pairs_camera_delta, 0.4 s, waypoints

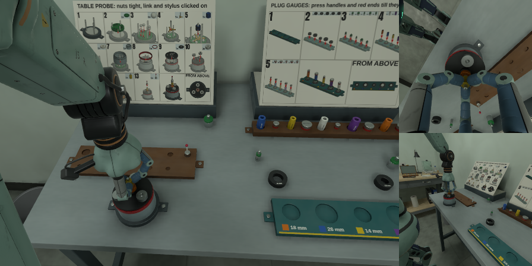R -155 113 571, 3 69 72, -10 -72 69, 8, tips 0 -12 131, 11 6 131, -11 6 132. Base. Camera 1467, -2 -69 -72

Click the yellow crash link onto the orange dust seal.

position x=+0 y=+0 z=+0 grip=+10 thumb thumb_x=+0 thumb_y=-6 thumb_z=+0 index index_x=+4 index_y=+2 index_z=+0 middle middle_x=-4 middle_y=+2 middle_z=+0 | base forward=+0 left=+0 turn_left=+0.0
